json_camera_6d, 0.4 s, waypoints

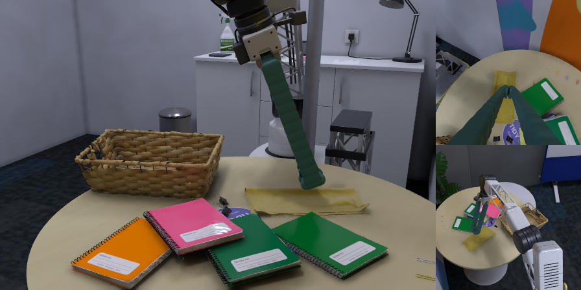R 184 58 886, 38 85 37, 0 39 -92, 0. Camera 1146, 0 -95 -31
{"arm": {"position": [0.184, 0.058, 0.886], "rotation": [0.925, -0.350, -0.148, 0.002, 0.394, -0.919], "gripper": 0.000}}

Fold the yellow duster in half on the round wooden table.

{"arm": {"position": [0.259, 0.059, 0.889], "rotation": [0.792, -0.608, -0.058, 0.186, 0.330, -0.925], "gripper": 0.000}}
